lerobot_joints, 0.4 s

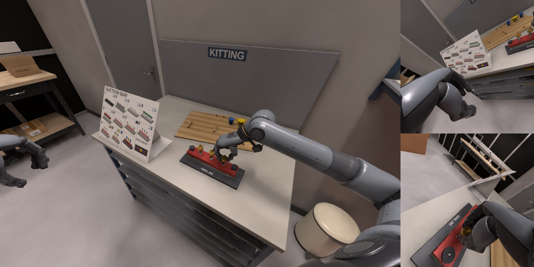R joints 12 72 -12 126 85 -64 -14, 499 -243 952, 0 0 -100, 59 81 0, 17, tips 15 30 123, 25 62 124, 6 64 124, -13 40 62. L joints 75 126 -60 142 105 -51 24, 450 301 1129, 0 0 -100, -96 29 0, 32, tips 17 -22 124, 26 -71 124, 6 -71 124, -13 -40 67. Torso joints 645. Base. Head -17 38. Camera 133 -25 1412, 75 -23 -62, -29 -96 0
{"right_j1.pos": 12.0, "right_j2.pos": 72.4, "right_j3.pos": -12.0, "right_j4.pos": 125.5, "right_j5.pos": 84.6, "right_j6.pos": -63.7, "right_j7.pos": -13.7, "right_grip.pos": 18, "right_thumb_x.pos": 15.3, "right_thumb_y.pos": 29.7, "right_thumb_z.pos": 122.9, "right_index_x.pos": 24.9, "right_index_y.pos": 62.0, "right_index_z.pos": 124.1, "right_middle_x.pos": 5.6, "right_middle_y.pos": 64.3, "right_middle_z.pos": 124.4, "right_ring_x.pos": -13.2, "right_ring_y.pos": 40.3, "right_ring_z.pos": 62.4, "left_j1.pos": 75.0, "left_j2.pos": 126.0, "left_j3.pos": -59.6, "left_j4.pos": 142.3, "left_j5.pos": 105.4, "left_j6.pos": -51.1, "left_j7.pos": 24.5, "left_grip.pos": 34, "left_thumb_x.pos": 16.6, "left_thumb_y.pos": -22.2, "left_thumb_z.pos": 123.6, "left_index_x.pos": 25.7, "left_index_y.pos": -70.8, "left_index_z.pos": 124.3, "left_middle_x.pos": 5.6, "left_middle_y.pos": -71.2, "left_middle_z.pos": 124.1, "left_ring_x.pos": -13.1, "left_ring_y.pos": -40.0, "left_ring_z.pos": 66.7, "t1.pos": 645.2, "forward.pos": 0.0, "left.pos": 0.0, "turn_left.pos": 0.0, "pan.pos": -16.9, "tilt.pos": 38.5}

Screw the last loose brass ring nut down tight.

{"right_j1.pos": 8.9, "right_j2.pos": 69.2, "right_j3.pos": -19.6, "right_j4.pos": 136.4, "right_j5.pos": 41.0, "right_j6.pos": -72.5, "right_j7.pos": 49.5, "right_grip.pos": 1, "right_thumb_x.pos": 22.8, "right_thumb_y.pos": 57.2, "right_thumb_z.pos": 112.3, "right_index_x.pos": 23.7, "right_index_y.pos": 49.1, "right_index_z.pos": 119.8, "right_middle_x.pos": 5.6, "right_middle_y.pos": 48.9, "right_middle_z.pos": 117.8, "right_ring_x.pos": -13.2, "right_ring_y.pos": 40.3, "right_ring_z.pos": 58.5, "left_j1.pos": 74.9, "left_j2.pos": 125.7, "left_j3.pos": -59.5, "left_j4.pos": 142.3, "left_j5.pos": 105.0, "left_j6.pos": -51.2, "left_j7.pos": 24.9, "left_grip.pos": 33, "left_thumb_x.pos": 16.8, "left_thumb_y.pos": -22.0, "left_thumb_z.pos": 123.6, "left_index_x.pos": 26.0, "left_index_y.pos": -70.7, "left_index_z.pos": 124.3, "left_middle_x.pos": 5.6, "left_middle_y.pos": -71.0, "left_middle_z.pos": 124.1, "left_ring_x.pos": -13.2, "left_ring_y.pos": -40.1, "left_ring_z.pos": 65.9, "t1.pos": 645.6, "forward.pos": 0.0, "left.pos": 0.0, "turn_left.pos": 0.0, "pan.pos": -16.9, "tilt.pos": 38.5}
